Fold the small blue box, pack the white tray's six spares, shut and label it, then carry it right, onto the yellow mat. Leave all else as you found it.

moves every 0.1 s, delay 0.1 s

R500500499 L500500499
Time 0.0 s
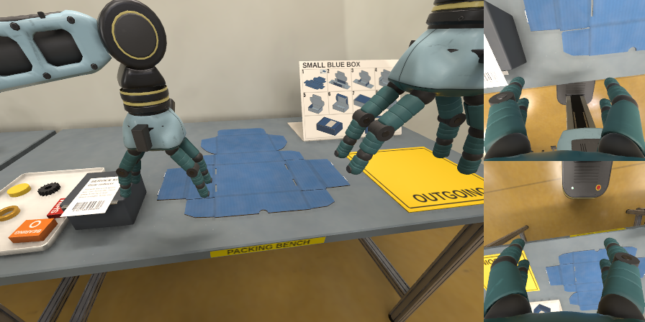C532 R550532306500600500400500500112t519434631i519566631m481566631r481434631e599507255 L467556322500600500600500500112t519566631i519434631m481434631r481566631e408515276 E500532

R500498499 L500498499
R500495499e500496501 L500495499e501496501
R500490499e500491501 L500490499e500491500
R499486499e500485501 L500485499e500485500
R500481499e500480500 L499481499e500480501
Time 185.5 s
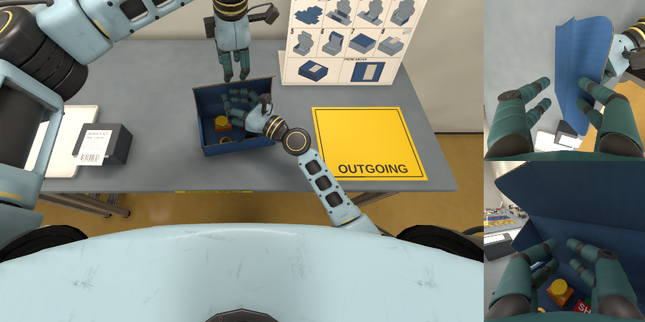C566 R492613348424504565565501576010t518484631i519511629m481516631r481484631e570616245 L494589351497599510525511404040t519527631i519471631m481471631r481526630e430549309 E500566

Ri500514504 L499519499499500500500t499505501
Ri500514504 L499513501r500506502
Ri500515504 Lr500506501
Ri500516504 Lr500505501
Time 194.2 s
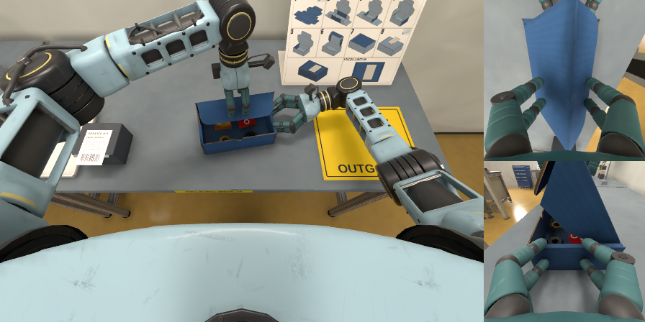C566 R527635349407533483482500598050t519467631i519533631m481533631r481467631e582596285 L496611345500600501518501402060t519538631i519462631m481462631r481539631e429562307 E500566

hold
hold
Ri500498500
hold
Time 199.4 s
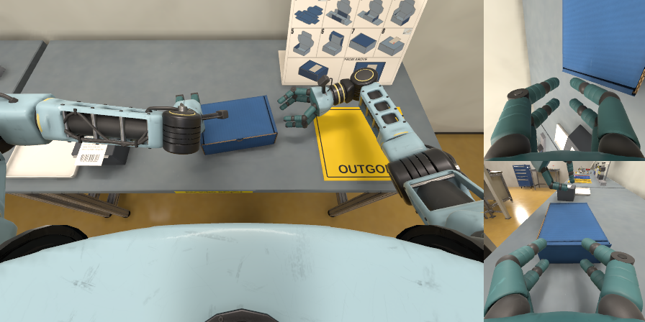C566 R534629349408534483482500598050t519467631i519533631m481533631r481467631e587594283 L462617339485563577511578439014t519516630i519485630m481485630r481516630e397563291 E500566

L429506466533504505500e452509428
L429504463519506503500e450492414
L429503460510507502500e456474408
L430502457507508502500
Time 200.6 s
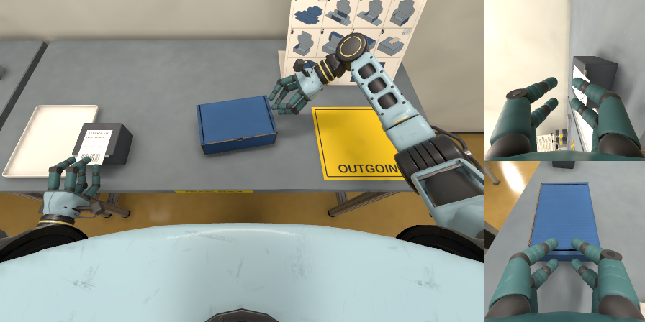C566 R525622353431571486481501598017t519484631i519517631m481517631r481483631e588588289 L397621299500511599500599489020t519518631i519482631m481482631r481518631e373544232 E500566

R470473514509501457500t500508499i500490497m500490497r500511497 L491526494
R475476511508501463500t500511496i500484493m500484493r500516492 L496518500
R485483507506500476500t500500502i500501502m500501502r500499502
R494491502503500488500t500499501i500501502m500501501r500500501
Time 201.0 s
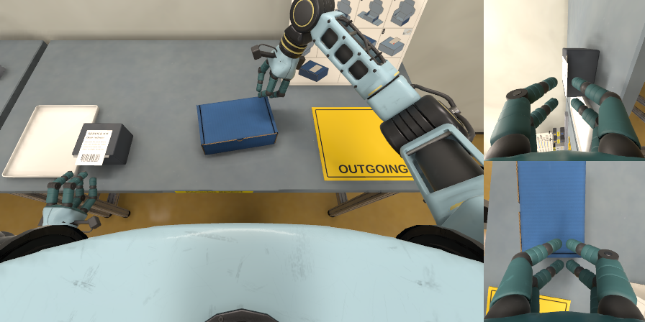C566 R517615358473596494482501598000t519492628i519507627m481507628r481494628e577576301 L393630295501509600500600491020t519518631i519482631m481483631r481518631e373551238 E500566

Rt500498501i500504502m500502501r500499501
Rt500498501i500504502m500503502r500496502
Ri500503502
hold
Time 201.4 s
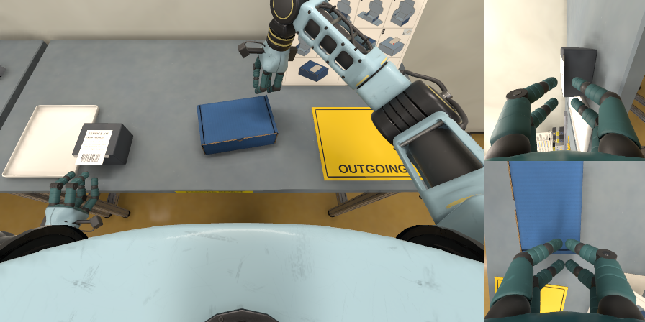C566 R515613359483599497482500598004t519490630i519510630m481510629r481492629e573573303 L393631295500509600500600491020t519518631i519482631m481483631r481518631e373552239 E500566

hold
R501500499
R502500499 L501499500
R503500499
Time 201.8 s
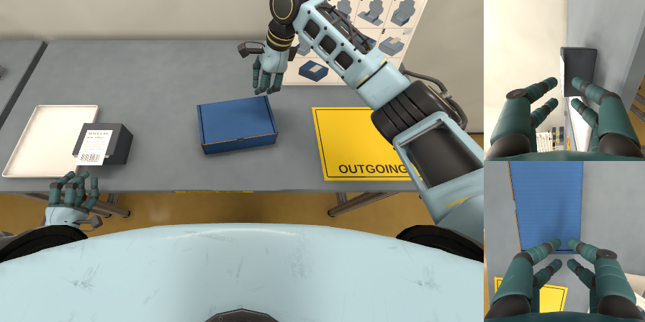C566 R515613359483599497482500598008t519488631i519512631m481512631r481489631e573573303 L393631295500509600500600491020t519518631i519482631m481483631r481518631e373552239 E500566

hold
hold
hold
L501500509
L501501519
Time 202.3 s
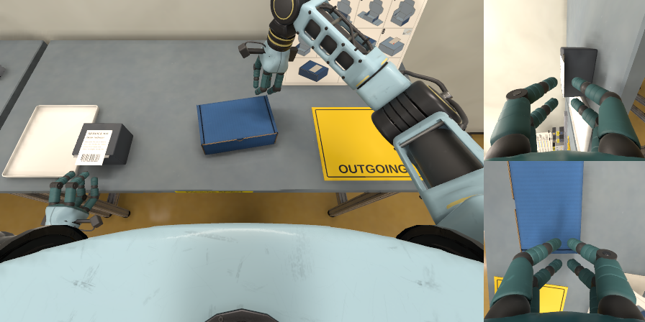C566 R515613359483599497482500598008t519488631i519512631m481512631r481489631e573573303 L393631296500509600500600491020t519518631i519482631m481483631r481518631e373552239 E500566

R501500499 L501501526
L501501526
L501500521
L501500514t500495500i500505500m500504500r500495500
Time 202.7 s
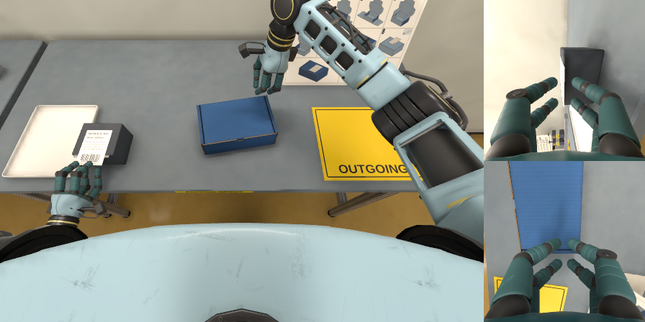C566 R515613359483599497482500598008t519488631i519512631m481512631r481489631e573573303 L392632304500509600500600491020t519518631i519482631m481483631r481518631e373553240 E500566

hold
Lt500495500i500505500m500505500
Lt500495500i500505500m500505500r500495500
Lt500495500i500505500m500504500r500495500
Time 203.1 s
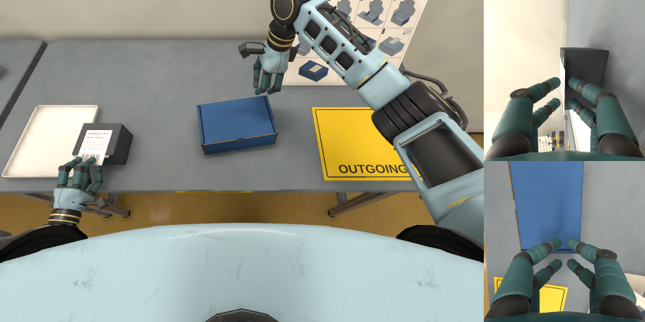C566 R515613359483599497482500598008t519488631i519512631m481512631r481489631e573573303 L393632307500509600500600491009t519513631i519487631m481487631r481514631e373554241 E500566

Lt500495500i500505500m500505500
Lt500495500i500505500m500505500r500495500
Lt500495500i500505500m500505500r500495500
L501498499i500500499m500502500r500495500
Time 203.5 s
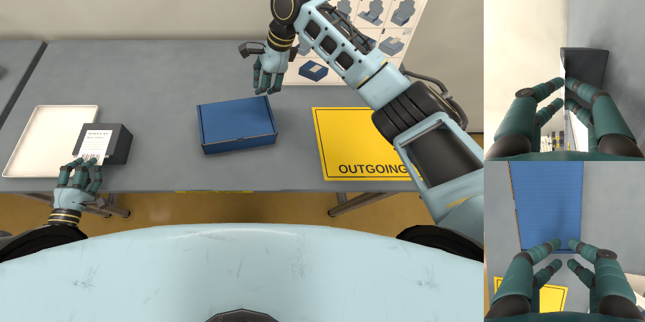C566 R515613359483599497482500598008t519488631i519512631m481512631r481489631e573573303 L392632307500509600500600491000t519507631i519492631m481492631r481508631e373554241 E500566

L501489498499500500500t500497498i500505497m500504498r500497498
L501478496497500500500t500496497i500508496m500507496r500496497
L501471491496500500500
L501469485496500500500i500506498m500505498
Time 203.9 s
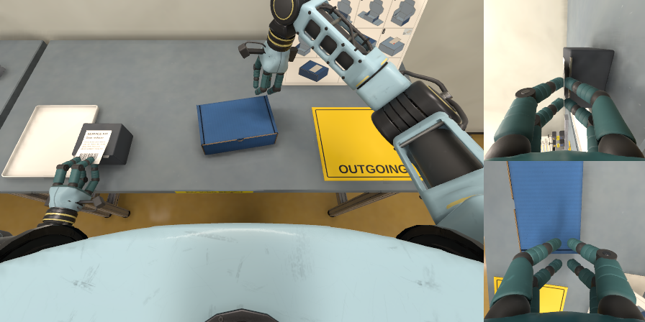C566 R515613359483599496482500598008t519488631i519512631m481512631r481489631e573573303 L393628306500512599500599488000t519506631i519493631m481493630r481507630e373551238 E500566

L501472480496501500500r500495498
L504475480496499500500
L517474489500490500500
L533473502503481500500
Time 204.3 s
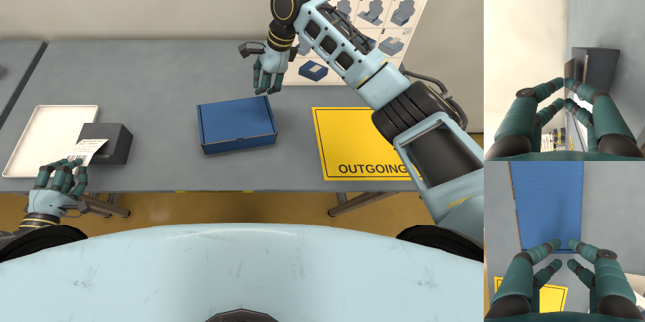C566 R515613359483599497482500598008t519488631i519512631m481512631r481489631e573573303 L393619300499517599501599483000t519506631i519493631m481493631r481507630e374539230 E500566

L547479514504483501500
L554488521502490501500
L556494525
L557497527501499500500
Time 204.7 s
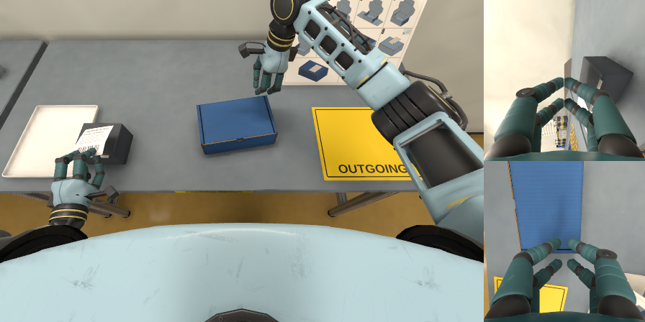C566 R515613359483599497482500598008t519488631i519512631m481512631r481489631e573573303 L407613305482513597503599487000t519506631i519493631m481493631r481507630e373544233 E500566

L559497525
L560498523
L561497521499501500500e518548552
L562497519497501500500
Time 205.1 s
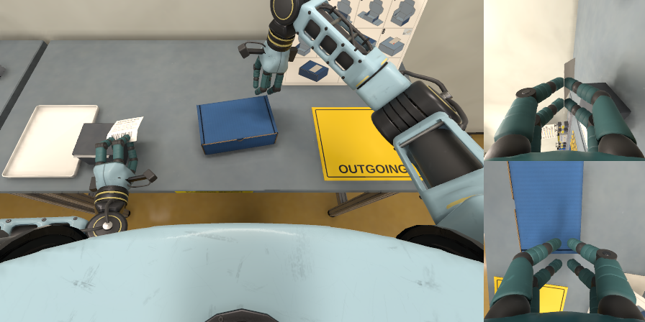C566 R515613359483599497482500598008t519488631i519512631m481512631r481489631e573573303 L427612314481513597503599488000t519506631i519493631m481493631r481507630e374561248 E500566

L562497517496501499500
L563498516495500499500
L563498516495500499500e544540548
L563497515495501499500e548539540
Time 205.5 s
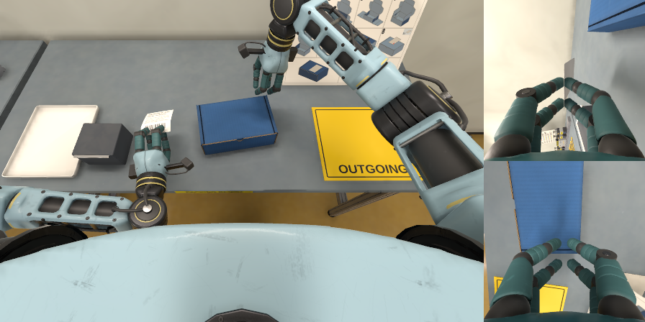C566 R515613359483599497482500598008t519488631i519512631m481512631r481489631e573573303 L447612320481517597503599483000t519506631i519493631m481493631r481507630e384576265 E500566

L563497515496501499500e550541526
L563497514495501499500e552545512
L562497514495501499500e555546501
L562498513495501499500e558544494
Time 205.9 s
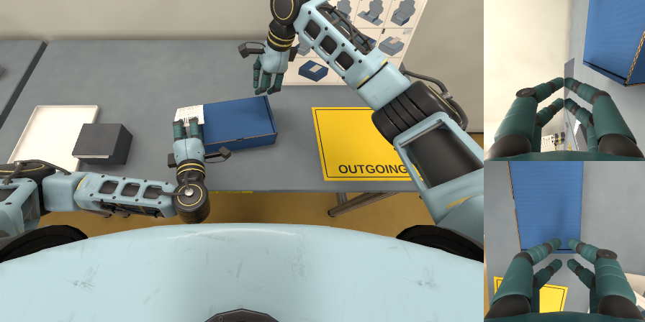C566 R515613359483599497482500598008t519488631i519512631m481512631r481489631e573573303 L468611326481523596504597478000t519506631i519493631m481493631r481507630e400591276 E500566

L562498513496501499500e562541488
L560498512496501499500e563532490
L556499511496501499500
L549499509497501499500
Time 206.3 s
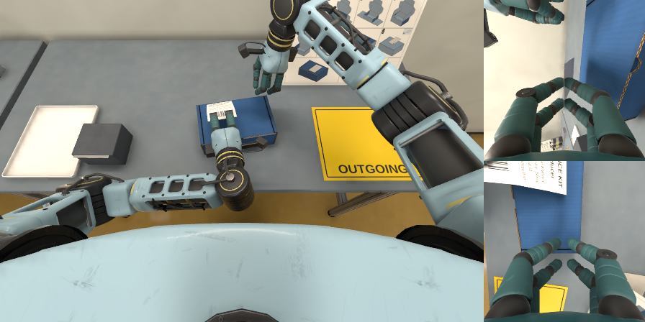C566 R515613359483599497482500598008t519488631i519512631m481512631r481489631e573573303 L489611331482528594505596472000t519506631i519493631m481493631r481507630e421605274 E500566

L537499506498501499500
L525499504
L513499502
hold
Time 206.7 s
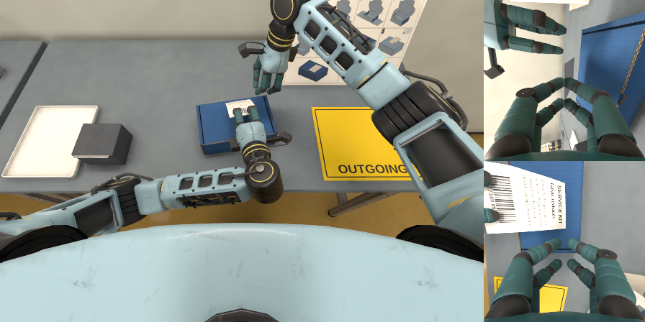C566 R515613359483599497482500598008t519488631i519512631m481512631r481489631e573573303 L501611333482531593506595470000t519506631i519493631m481493631r481507630e436608274 E500566

hold
hold
L497504507
R501501498501500499500 L495509514
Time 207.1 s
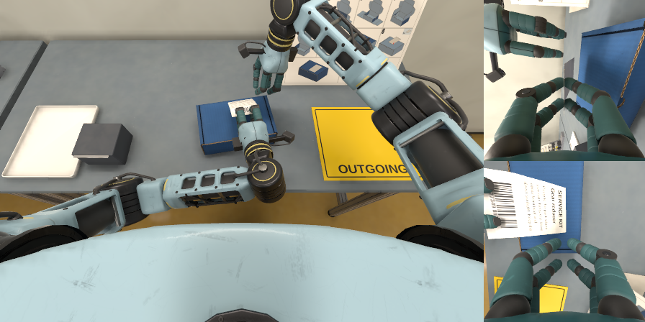C566 R515613359483599497482500598008t519488631i519512631m481512631r481489631e573573303 L502611334483531594506595470000t519506631i519493631m481493631r481507630e437608275 E500566

R505508495502500493500 L494516517
R510516492503500487500 L495520514
R511517491502500486500 L496520508
R509513493502500488500 L497516503499500500500
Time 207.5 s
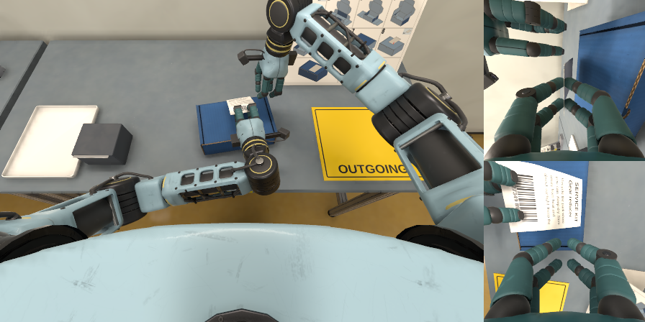C566 R517616357492600499482500598008t519488631i519512631m481512631r481489631e573574303 L501616339482531594506595470000t519506631i519493631m481493631r481507630e436607275 E500566

R505507495 L499514497497500499500e499500499
L501514493495500499500
L502515490494500498500
L502515490492500498500
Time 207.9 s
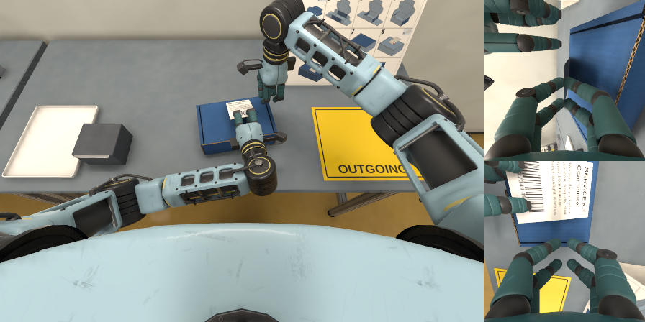C566 R519619356500600500482500598008t519488631i519512631m481512631r481489631e573574302 L500621338482534592506594467000t519506631i519493631m481493631r481507630e435608274 E500566

L501514492492500499500
L500510494494500499500
L500506496
hold
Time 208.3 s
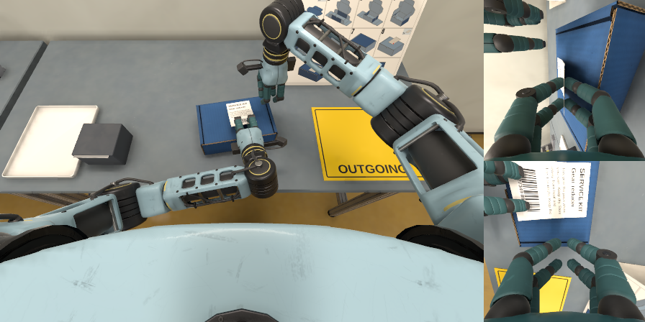C566 R519619356500600500482500598008t519488631i519512631m481512631r481489631e573574302 L501626336483541589508591459000t519506631i519493631m481493631r481507630e436609272 E500566

hold
L500500499
hold
hold
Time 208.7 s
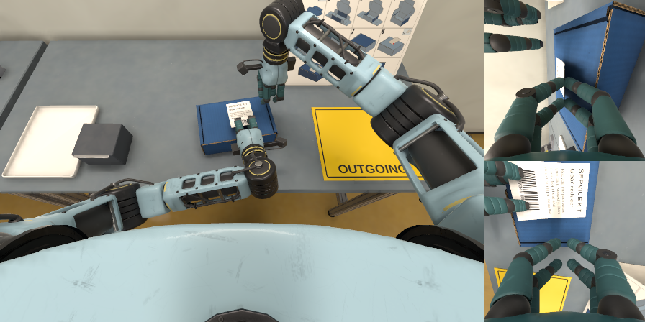C566 R519619356500600500482500598008t519488631i519512631m481512631r481489631e573574302 L501627336483542589508591459000t519506631i519493631m481493631r481507630e436609272 E500566

R487500496
R474501493
R465502491
R462503491
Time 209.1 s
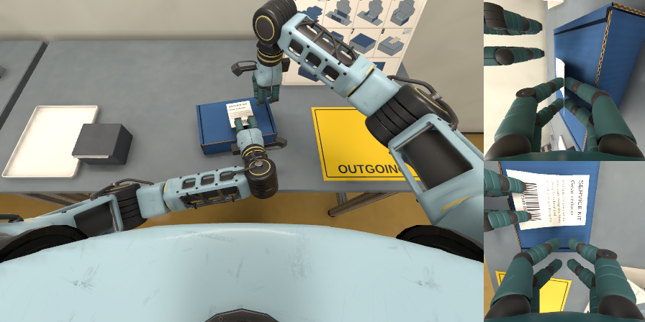C566 R514620355500600500482500598008t519488631i519512631m481512631r481489631e570574303 L501627336483542589508591459000t519506631i519493631m481493631r481507630e435609272 E500566

R462507491
R465511492e474499502
R473516493
R481520495
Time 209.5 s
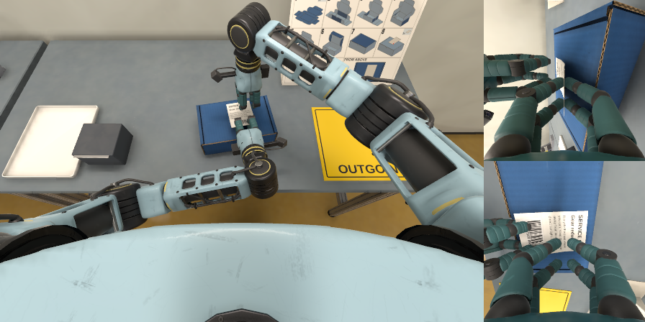C566 R502623353500600500482500598008t519488631i519512631m481512631r481489631e562575304 L501627336483542589508591459000t519506631i519493631m481493631r481507630e436609272 E500566

R490521497
R495519498
R499514499
R500510498r500499500
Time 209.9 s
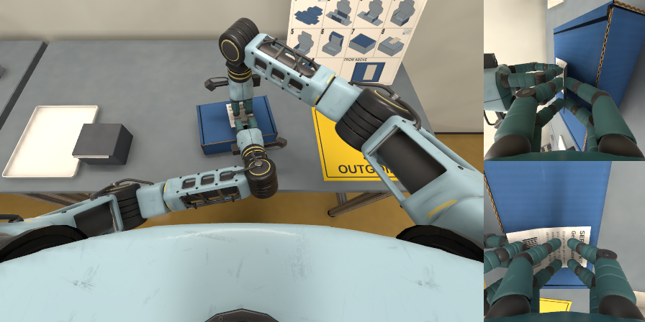C566 R499629352500600500482500598008t519488631i519512631m481512631r481489631e557576303 L501627336483542589508591459000t519507631i519493631m481493631r481507631e436609271 E500566

hold
R500507499r500498501 Lt500497499i500504498m500504498r500496498
Lt500499499i500501499m500501499r500499499
Rr500497501 Lt500501500i500499500m500499500r500501500
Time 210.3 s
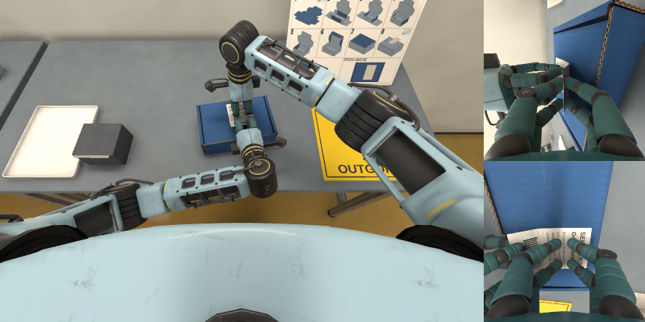C566 R498630352500600500481500598007t519489630i519512631m481512631r481489630e557577303 L501627336483542589508591459000t519507631i519493631m481494631r481508631e436609272 E500566

Rt500499501 Lt500503500i500496500m500496500r500503500
Rt500499501r500498501 Lt500504499i500494500m500494500r500504499
Ri500502501r500498502 Lt500506499i500493500m500493500r500506499
Rm500502501 Lt500505499r500505499
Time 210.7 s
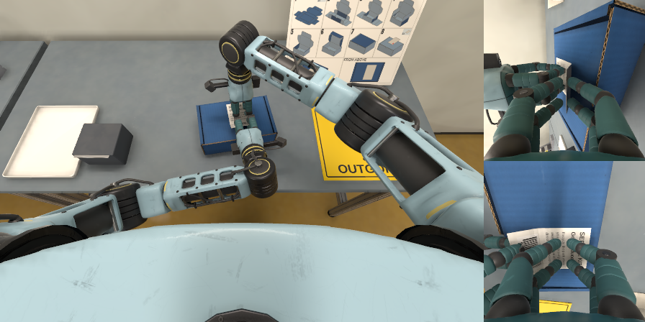C566 R498630352500600500481500598007t519488631i519511631m481511631r481488631e557577303 L501627336483542589508591459007t519512631i519489631m481489630r481513631e436609272 E500566

Lr500504500
Rt500499501 Lt500505500i500497501m500497501r500504500
Ri500502501m500502501r500497501 L501500498t500505500i500497500
Rt500498501 L501499497t500505500
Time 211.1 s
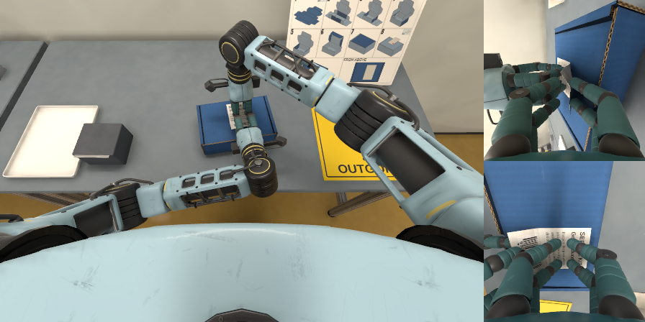C566 R498630353500600500482500598007t519488631i519511631m481511631r481489631e557577304 L501626337483542589509591459013t519515630i519486631m481486631r481518631e436609272 E500566

L501499494t500505500m500497500
Ri500503501m500503501r500496501 L502499490i500497501
L502500487r500498500
L503500485t500498499i500504499m500505499r500495499
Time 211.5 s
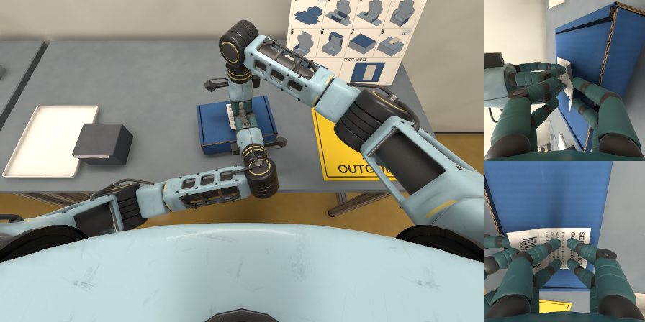C566 R498630352500600500481500598007t519488631i519511631m481511631r481488631e557577303 L501626336483542589509591459019t519518631i519484631m481483631r481519631e436609272 E500566

Rt500499501 L503500486t500496499i500507498m500508498r500493498
Ri500504501m500504501 Lt500495498m500508498
Li500505499m500506499r500496499
Rm500504502r500498502 L502498492t500496499i500502500m500502500r500498500
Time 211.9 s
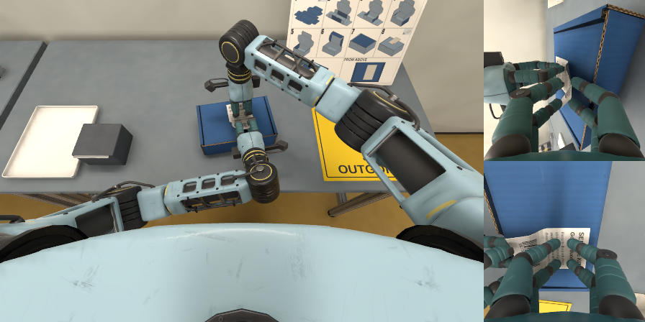C566 R498630352500600500481500598008t518487631i519512631m481511631r481487631e557577303 L501626333482542589509591459011t519517631i519489629m481490629r481513629e436610270 E500566

Rt500500501 Lt500497499i500500501r500500501
Lt500502501i500493502m500492502r500504502
hold
Ri500502501r500497501
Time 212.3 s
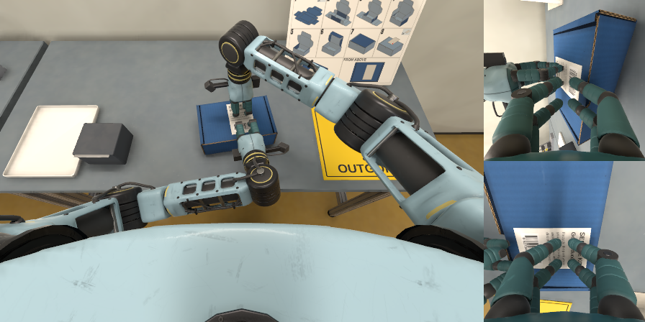C566 R498630353500600500481500598009t518489631i519513631m481513631r481489631e557577304 L502626332483542589508591459012t519515631i519487631m481488630r481514631e436610271 E500566

L500501502
Ri500501501r500497501 L500501503
R501507499m500503501 L500501502m500499500
hold
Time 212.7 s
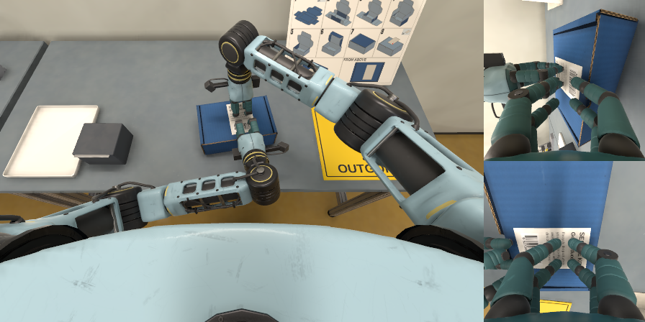C566 R498630353500600500481500598009t518488632i519513631m481512631r481488632e557577304 L502626333483542589508591459017t519517632i519484631m481484631r481516631e436610271 E500566

Rt501498500i500501501
hold
Rr500497500
R501507502i500501501 L491499500499501499500t500507500i500492500m500492500r500508500
R503506511 L467494501497504494500t500511500i500488500m500488500r500512500e457495498
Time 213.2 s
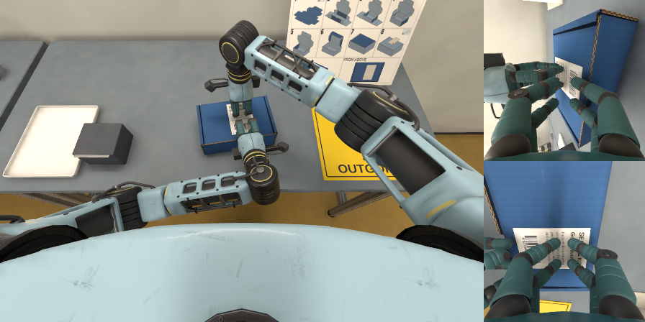C566 R498630353500600501482499598009t519487631i519512631m481512631r481488631e557577304 L502626333483542589508591459017t519517632i519484631m481484631r481516631e436610271 E500566

R501506518t499500500 L441489504495507489500e425486492
R493505516 L424486510491508485500e406474486
R486505507t499502500 L418487516486508483500e402458483
R488506492m500505502r500502500 L419488524478508483500e410444486
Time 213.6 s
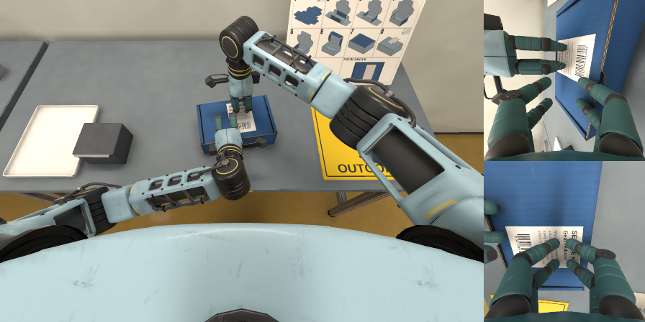C565 R498629357500600500482500598008t518486631i519510631m481511630r481485631e553575305 L486624334493548587515587453038t519527632i519473631m481473631r481527631e416606269 E500566

R495506480i500505502 L423489529470508482500e422433490
R502506471t501501500i500505502m500505502r500502500 L430489528464508479500e438430493
R505506466r500502500 L440493522462510474500e453437491
R507506465t500500499i500502501 L455504511466514466500e467453485
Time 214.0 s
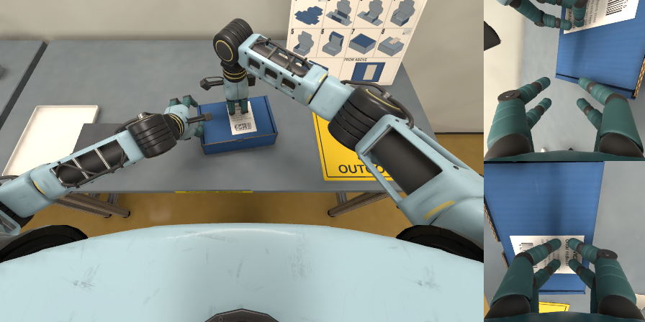C566 R496629352500600501482499598009t518488631i519514632m481515632r481486631e555576303 L461622342513573567524564427040t519528632i519472631m481472631r481528631e389586264 E500566

R509506466t500499500m500498501 L470516503473516459500e482476484
R510506468i500499500m500497500 L484526499480516456500
R512506473i500498499m500495499 L497532498485513458500
R517506485i500497499m500493499 L510534496489511463500
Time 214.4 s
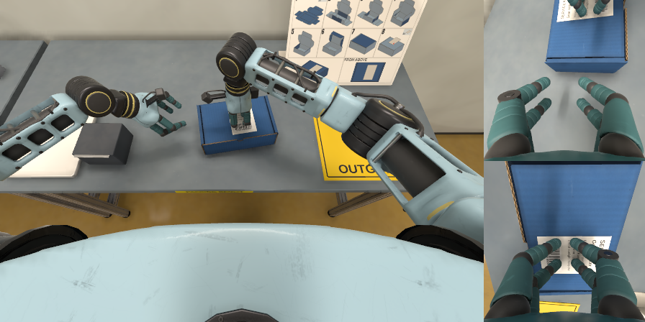C566 R498629342500600503482497598012t519488631i519516632m481519633r481488631e563581301 L450627342555577533526521406040t519528632i519472631m481472631r481528631e381575260 E500566

R519505500i500497499m500492499 L518531493492508471500
R514505513i500497499m500493499 L519524492495506480500
R507504523m500495499 L515516494497504488500
R501504528 L509508496498502494500
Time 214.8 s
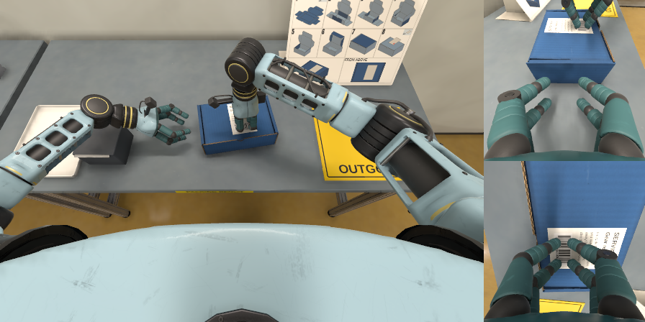C566 R502630340500600501481499598008t519488631i519511631m481510631r481488631e568582300 L454637341582554517519502402040t519528632i519472631m481472631r481528631e388586260 E500566

R494499528t500492500i500510501m500510501r500491500
R483484517499500504500t500482499i500521500m500521500r500482499
R484472506499500510500t500481499i500524500m500524500r500481499
R510469500497500522500t500491500i500514500m500515500r500490500
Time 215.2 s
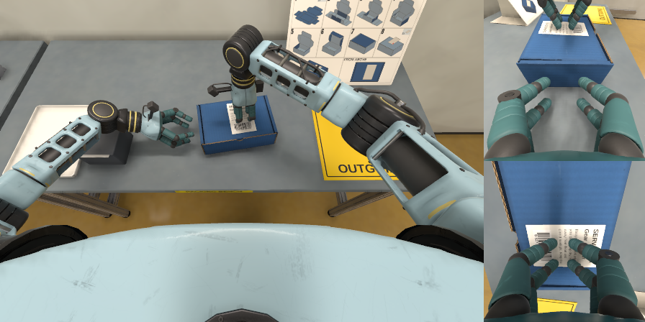C566 R500629349499600499482501598023t519479631i519518631m481516631r481480631e561578302 L456639340585550515518499402040t519528632i519472631m481472631r481528631e390589261 E500566

R544477501495501532500t500500501i500503500m500504500r500498500e566514482
R570486505493501538500t500503500i500497500r500502500
R580494509493500539500t500502500m500498500
R580506511493500539500
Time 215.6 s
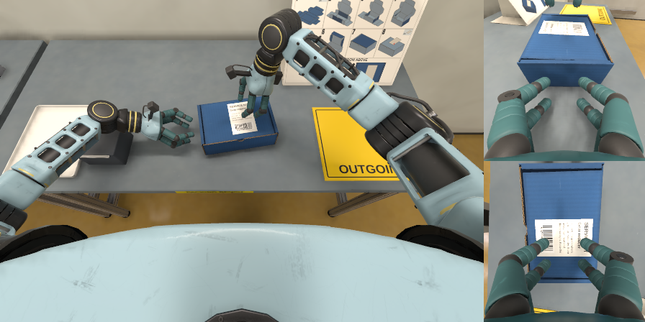C566 R508621349469595494482500598043t519471631i519530631m481529631r481470631e577582298 L456639339585550515518500402040t519528632i519472631m481472631r481528631e390589260 E500566

R573518512493500539500
R559532510494500537500
R541541506495501534500 L500500499
R519543501496501525500
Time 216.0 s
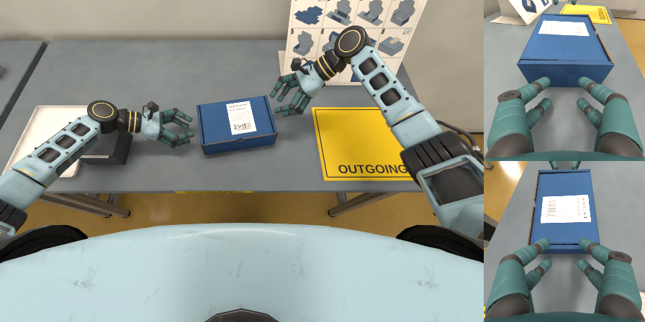C566 R531624353431571486481501598041t519472631i519528631m481528631r481471631e591587287 L456639339585550515518500402040t519528632i519472631m481472631r481528631e389589260 E500566

R502538498498501517500
R494527497499501509500
R493517497500501505500
hold
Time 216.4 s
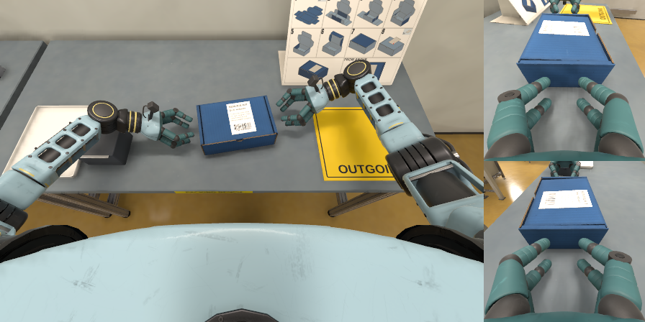C566 R534637353416551484482500598041t519472631i519528631m481528631r481471631e585591287 L456639339585550515518499402040t519528632i519472631m481472631r481528631e389589260 E500566

R498504498
hold
hold
hold
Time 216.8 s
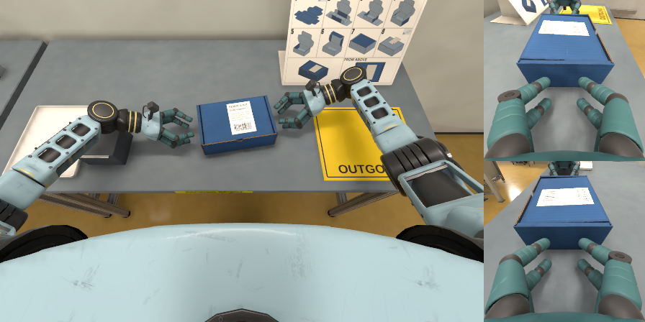C566 R533639353415550485482500598041t519472631i519528631m481528631r481471631e584592288 L456639339585550515518499402040t519528632i519472631m481472631r481528631e390589260 E500566

hold
hold
hold
L501499497
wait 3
